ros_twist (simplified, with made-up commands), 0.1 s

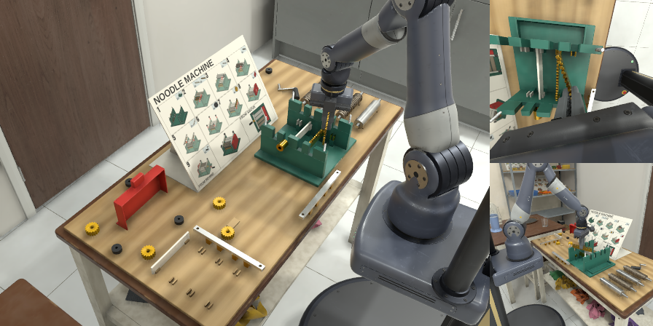R 381 -199 902, 0 0 -100, -96 -28 0, 4. Base. Camera 46 876 1791, 35 -63 -69, -87 -50 1

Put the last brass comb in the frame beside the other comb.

twist: {linear: {x: 0.000, y: 0.005, z: -0.009}, angular: {x: -0.04, y: -0.02, z: -0.04}}
gripper: {position: 0.000}
cmd_vel: {linear: {x: 0.000, y: 0.000}, angular: {z: 0.00}}
